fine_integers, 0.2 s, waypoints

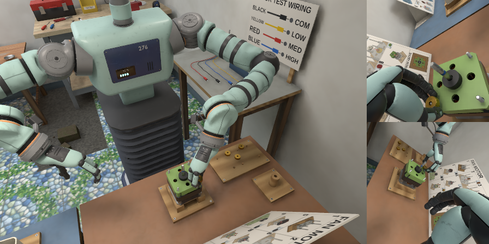R 423 -253 212, 0 0 -100, 51 86 0, 65, tips 12 1 104, 20 78 105, 5 79 105. L 507 30 122, -1 2 -100, -56 83 2, 14, tips 13 -26 104, 20 -52 105, 6 -53 105. Base. Camera 833 -146 664, -69 30 -66, 43 90 -5
42281,-25261,21215,-8221,-30311,-4,6467,1222,112,10390,2017,7827,10535,502,7852,10492,50682,3027,12215,9194,-30021,-257,1383,1344,-2593,10427,2039,-5197,10463,560,-5276,10491,0,0,0

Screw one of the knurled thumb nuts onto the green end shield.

42275,-25289,21206,-8217,-30309,-5,6481,1223,95,10387,2021,7880,10528,504,7836,10491,50794,2948,12266,2066,-31322,-86,0,1369,-3638,10080,1972,-4789,10331,541,-4715,10277,2,-8,0
